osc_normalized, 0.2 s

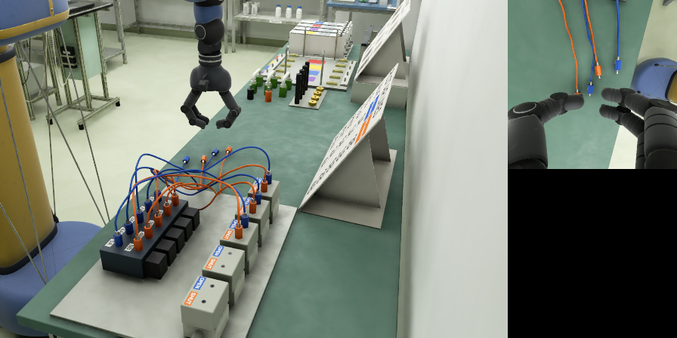R 771 -131 96, 0 -1 -100, -100 -3 0, 24, tips 0 -24 159, 15 23 160, -15 22 160. Camera 1176 -1232 622, -22 84 -49, 97 26 2

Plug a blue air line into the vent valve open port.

[0.003, 0.028, -0.152, 0.000, 0.000, 0.000, 0.68, 0.000, 0.000, 0.000, 0.000, 0.000, 0.000, 0.000, 0.000, 0.000]
